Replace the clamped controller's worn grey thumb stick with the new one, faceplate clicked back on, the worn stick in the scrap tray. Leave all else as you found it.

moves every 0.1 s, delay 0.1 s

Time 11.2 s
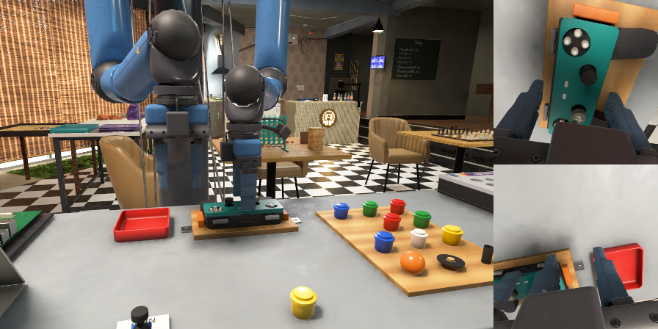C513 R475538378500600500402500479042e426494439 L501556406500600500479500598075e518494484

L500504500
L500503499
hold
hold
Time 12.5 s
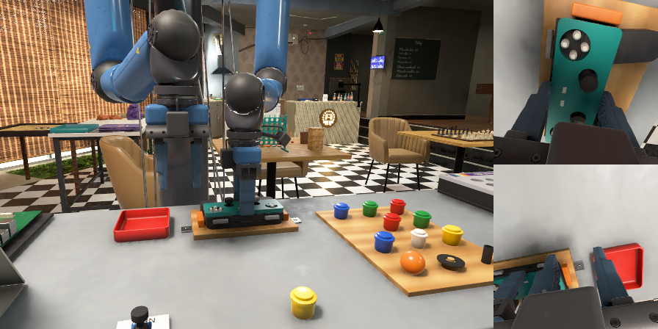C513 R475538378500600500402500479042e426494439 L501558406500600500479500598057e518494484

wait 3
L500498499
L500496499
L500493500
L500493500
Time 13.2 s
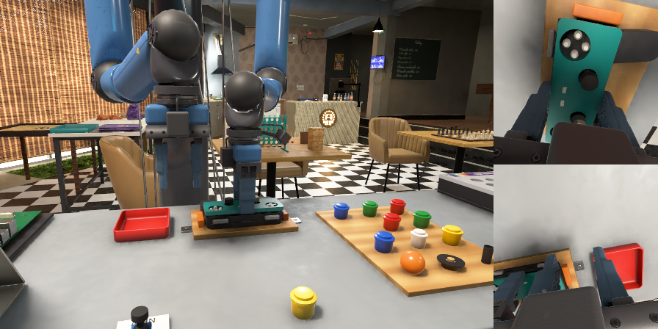C513 R475538378500600500402500479042e426494439 L501557406500600499479501598057e518494484

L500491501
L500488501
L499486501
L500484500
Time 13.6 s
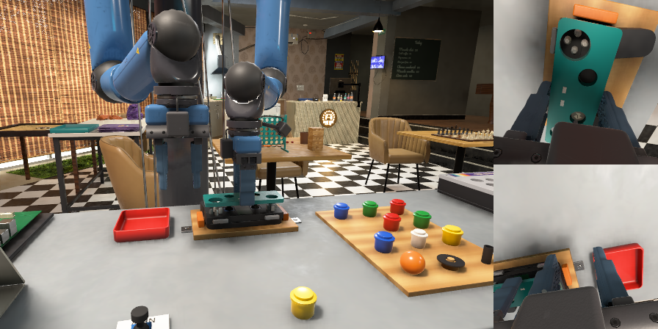C513 R475538378500600500402500479042e426494439 L501553406500600499479501598058e518494485

L508483497
L519485494
L531490491
R501500501 L541495488
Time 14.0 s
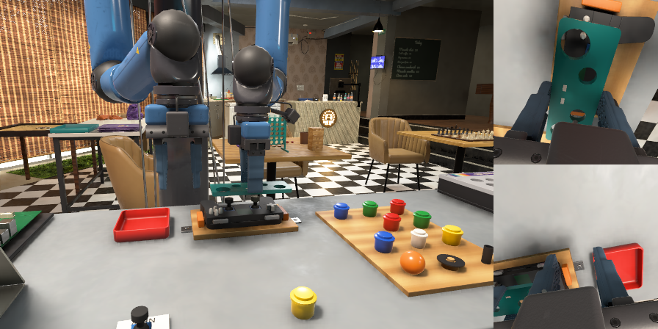C513 R475538378500600500402500479042e426494439 L507546404499600499479501598057e518494484

R504501504 L546498486
R509503509 L547499485
R518507517 L546501485
R527510525 L545503486
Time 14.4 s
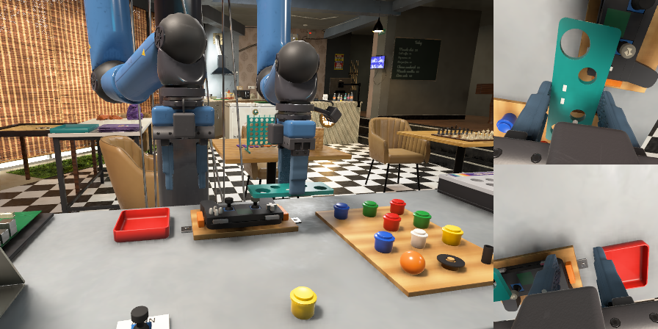C513 R478539381500600500402500479042e426494439 L527545398499600499479500598057e520494479

R533511532 L540502487
R536511536 L533501489
R536512536 L523500492
R534513535500499499500 L515498495
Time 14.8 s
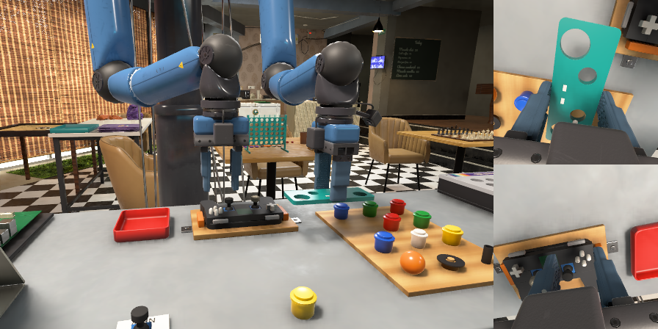C513 R493545395499600499402499479042e427494439 L543546393499600499479500598057e524492472

R532512533 L507498498
R529509529
R521506521 L500500500
R512504513
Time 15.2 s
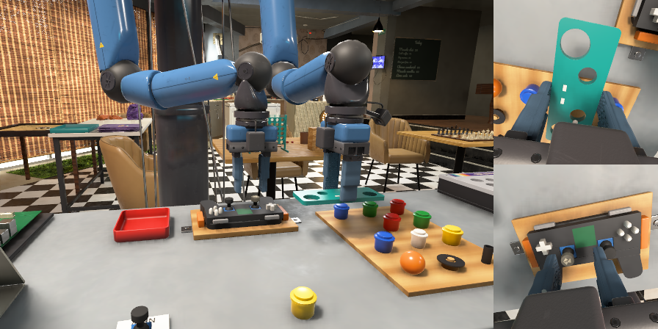C513 R506550409499600499402499478042e431494438 L546546392500600499479501598057e525492470

R506502506
R502500501501500500500
hold
hold
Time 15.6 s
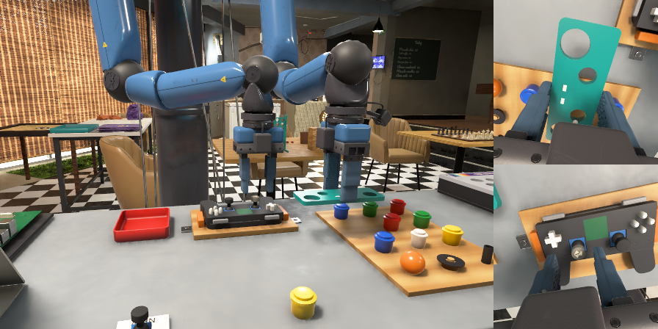C513 R508550411500600500402500478042e433494438 L546546392500600499479501598057e525492470

R499504499
R498508499500499500500
R498509499
R499509499
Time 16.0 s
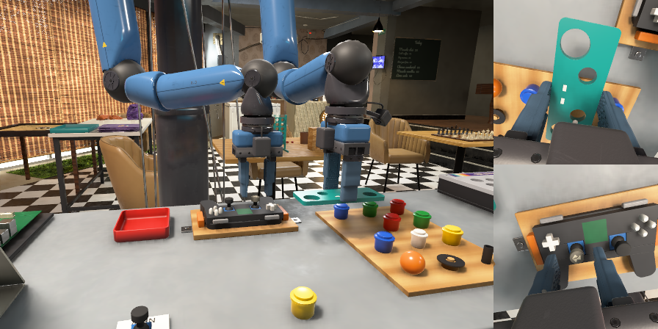C513 R507553410499600500403499478042e433494438 L546546392500600499479501598057e525492470

R499507499
R499504500
hold
hold
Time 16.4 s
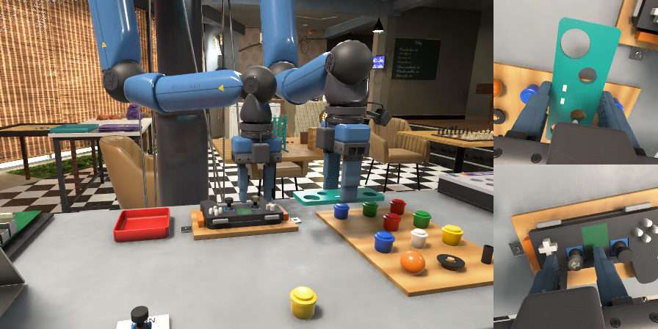C513 R507555410500600500403500478042e433494438 L546546392500600499479501598057e525492470

R500500500500500500460
R500500500500500500460
R500499500500500500460
hold
R500500501500500500462
hold
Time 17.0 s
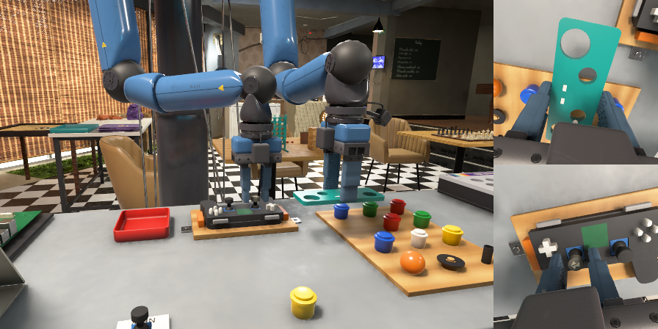C513 R507555410500600500403500478023e433494438 L546546392500600499479501598057e525492470

R500500500
hold
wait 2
R500498500
R501495500
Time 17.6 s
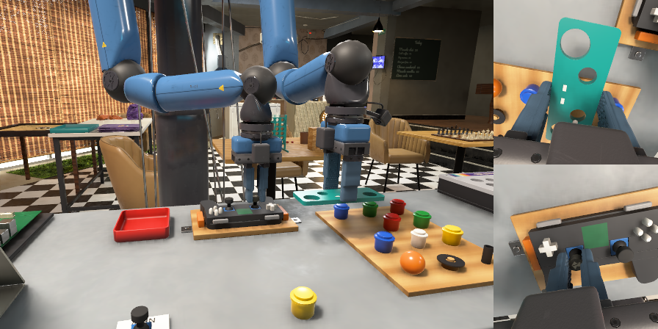C513 R507555410500600500403499478016e433494438 L546546392500600499479501598057e525492470

R501491500
R500487500
R494482500
R485479498
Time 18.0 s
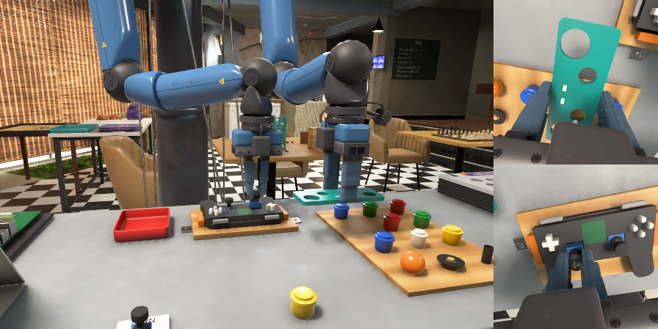C513 R507550410500600500403500478016e433494438 L546546392500600499479501598057e525492470

R472483495
R460490493
R453496492
R451501492
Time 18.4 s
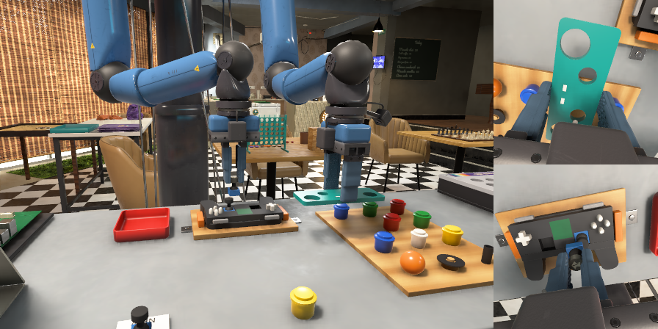C513 R493544408500600500403500478016e424494441 L546546392500600499479501598057e525492470

R452504493
R454506493
R454509493
R455511493
